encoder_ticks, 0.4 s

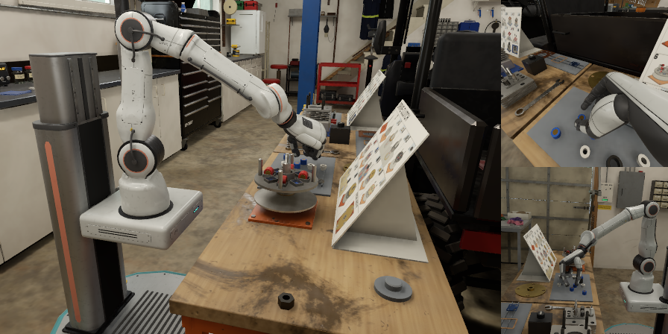R joints -13 -3 125 52 36 -46, 527 278 45, -14 54 -83, 97 25 0, 13, tips 21 42 177, 22 91 178, 9 62 105, -14 57 93, -30 56 84. Torso joints 317. Base. Camera 647 -954 419, -23 91 -33, 97 25 1
1896,2011,3475,2643,2458,1523,13,21,42,177,22,91,178,9,62,105,-14,57,93,-30,56,84,317,0,0,2048

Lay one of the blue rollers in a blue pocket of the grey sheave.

1899,2024,3482,2678,2456,1489,13,21,42,177,22,91,178,9,61,105,-14,57,93,-30,56,84,317,0,0,2048
